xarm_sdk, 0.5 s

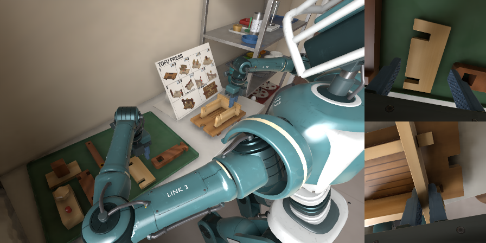R 407 -164 903, 0 0 -100, 8 -100 0, 11. L 383 376 883, 0 0 -100, 4 -100 0, 74. Base. Camera -54 525 1448, 59 -48 -64, -61 -79 3
right.set_servo_cartesian([406.5, -164.4, 903.4, 179.8, 0.0, 4.6])
right.set_gripper_position(87)
left.set_servo_cartesian([382.9, 375.7, 883.4, 179.8, 0.0, 2.2])
left.set_gripper_position(570)
base.move(0.0, 0.0, 0.0)

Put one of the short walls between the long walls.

right.set_servo_cartesian([406.8, -163.6, 887.6, 179.9, 0.1, 4.1])
right.set_gripper_position(3)
left.set_servo_cartesian([383.0, 375.6, 883.4, 179.8, -0.1, 2.2])
base.move(-0.2, 0.1, 0.0)
